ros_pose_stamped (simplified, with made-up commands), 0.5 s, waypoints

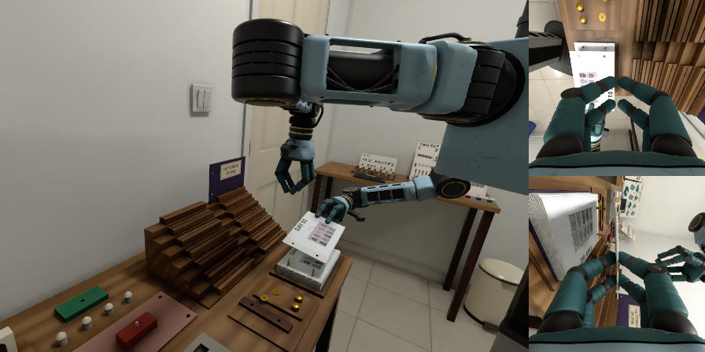R 381 102 113, -25 96 -10, -18 6 98, 0, tips 18 -5 130, 19 5 131, -19 6 130, -19 -5 130. L 379 245 238, 1 1 -100, 90 43 2, 1, tips 18 9 129, 19 -8 129, -19 -9 129, -19 9 129. Base. Camera -101 684 454, 78 -56 -28, -56 -83 8
right_pose: {position: {x: 0.3809, y: 0.1024, z: 0.1132}, orientation: {x: 0.152, y: -0.726, z: -0.670, w: 0.034}}
right_gripper: {position: 0.0000}
right_thumb: {thumb_x: 0.0185, thumb_y: -0.0054, thumb_z: 0.1298}
right_index: {index_x: 0.0186, index_y: 0.0055, index_z: 0.1309}
right_middle: {middle_x: -0.0186, middle_y: 0.0059, middle_z: 0.1304}
right_ring: {ring_x: -0.0186, ring_y: -0.0050, ring_z: 0.1302}
left_pose: {position: {x: 0.3792, y: 0.2452, z: 0.2379}, orientation: {x: 0.534, y: 0.845, z: 0.009, w: 0.002}}
left_gripper: {position: 0.0008}
left_thumb: {thumb_x: 0.0184, thumb_y: 0.0092, thumb_z: 0.1293}
left_index: {index_x: 0.0186, index_y: -0.0079, index_z: 0.1287}
left_middle: {middle_x: -0.0186, middle_y: -0.0091, middle_z: 0.1288}
left_ring: {ring_x: -0.0186, ring_y: 0.0090, ring_z: 0.1287}
base: {forward: 0.0000, left: 0.0000, turn_left: 0.000}

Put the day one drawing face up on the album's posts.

right_pose: {position: {x: 0.3822, y: 0.1009, z: 0.0964}, orientation: {x: 0.112, y: -0.753, z: -0.644, w: 0.070}}
right_gripper: {position: 0.0001}
right_thumb: {thumb_x: 0.0185, thumb_y: 0.0234, thumb_z: 0.1086}
right_index: {index_x: 0.0186, index_y: -0.0371, index_z: 0.0902}
right_middle: {middle_x: -0.0186, middle_y: -0.0341, middle_z: 0.0944}
right_ring: {ring_x: -0.0186, ring_y: 0.0346, ring_z: 0.0934}
left_pose: {position: {x: 0.3771, y: 0.2448, z: 0.2397}, orientation: {x: 0.534, y: 0.839, z: 0.087, w: 0.057}}
left_gripper: {position: 0.0111}
left_thumb: {thumb_x: 0.0184, thumb_y: 0.0137, thumb_z: 0.1311}
left_index: {index_x: 0.0186, index_y: -0.0140, index_z: 0.1318}
left_middle: {middle_x: -0.0186, middle_y: -0.0138, middle_z: 0.1314}
left_ring: {ring_x: -0.0186, ring_y: 0.0143, ring_z: 0.1311}
